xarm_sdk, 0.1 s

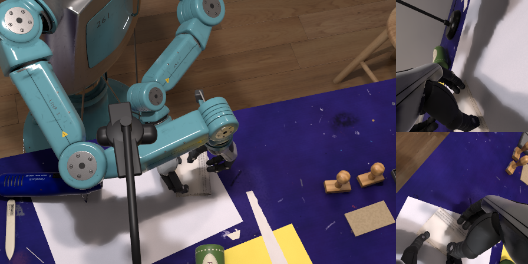R 500 -161 826, -44 -31 -85, 71 47 -53, 40, tips 15 19 124, 21 75 126, 4 74 125. L 458 -192 766, 38 21 -90, -59 81 -5, 60, tips 14 -10 124, 21 -85 125, 4 -85 125. Camera 720 -727 2065, -19 45 -88, 87 50 7
right.set_servo_cartesian([499.9, -161.4, 826.4, -147.8, 0.8, 123.9])
right.set_gripper_position(357)
right.move_thumb(15.4, 18.7, 124.5)
right.move_index(21.1, 74.5, 125.6)
right.move_middle(4.0, 73.5, 125.5)
left.set_servo_cartesian([458.2, -191.6, 766.2, -176.5, 25.3, -142.4])
left.set_gripper_position(532)
left.move_thumb(14.4, -9.6, 124.3)
left.move_index(20.7, -84.7, 125.4)
left.move_middle(4.1, -84.5, 125.0)

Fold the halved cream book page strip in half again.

right.set_servo_cartesian([497.9, -161.8, 818.2, -148.6, 1.1, 123.9])
right.set_gripper_position(296)
right.move_thumb(15.4, 20.7, 124.5)
right.move_index(21.1, 69.5, 125.6)
right.move_middle(4.0, 69.5, 125.5)
left.set_servo_cartesian([457.2, -190.5, 759.6, -176.0, 25.0, -141.9])
left.set_gripper_position(554)
left.move_thumb(26.2, -6.7, 124.3)
left.move_index(20.6, -84.7, 125.5)
left.move_middle(4.1, -84.6, 124.9)
